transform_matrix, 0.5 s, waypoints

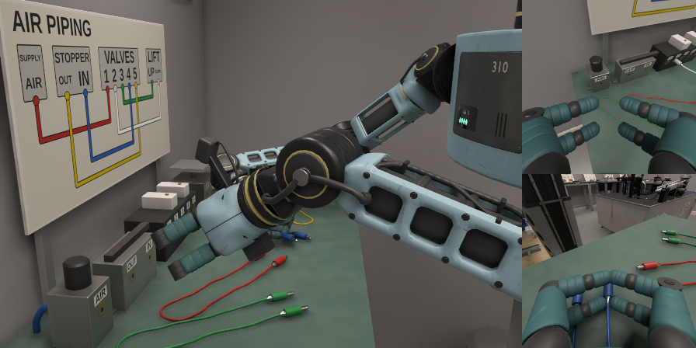R 407 -174 30, -55 73 -41, 80 60 0, 0, tips 19 -4 109, 19 6 110, -19 9 110, -19 -11 110. L 600 171 152, 65 -50 -58, -61 -79 1, 22, tips 19 19 109, 19 -19 109, -19 -19 109, -19 19 109. Base. Camera 561 695 380, -11 -96 -25, -99 11 0
right matrix: -0.246 0.796 -0.553 0.407 0.328 0.605 0.726 -0.174 0.912 -0.003 -0.410 0.030; gripper: 0.000; thumb: 0.019 -0.004 0.109; index: 0.019 0.006 0.110; middle: -0.019 0.009 0.110; ring: -0.019 -0.011 0.110
left matrix: 0.458 -0.611 0.645 0.600 -0.348 -0.792 -0.502 0.171 0.818 0.006 -0.576 0.152; gripper: 0.022; thumb: 0.019 0.019 0.109; index: 0.019 -0.019 0.109; middle: -0.019 -0.019 0.109; ring: -0.019 0.019 0.109
base: 0.000 0.000 0.000

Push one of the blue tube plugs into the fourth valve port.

right matrix: -0.076 0.978 -0.193 0.432 0.370 0.207 0.905 -0.177 0.926 -0.002 -0.378 0.100; thumb: 0.019 0.004 0.102; index: 0.019 -0.008 0.098; middle: -0.019 -0.004 0.099; ring: -0.019 0.003 0.099
left matrix: 0.458 -0.611 0.646 0.599 -0.349 -0.792 -0.502 0.171 0.818 0.005 -0.576 0.152; ring: -0.019 0.020 0.109
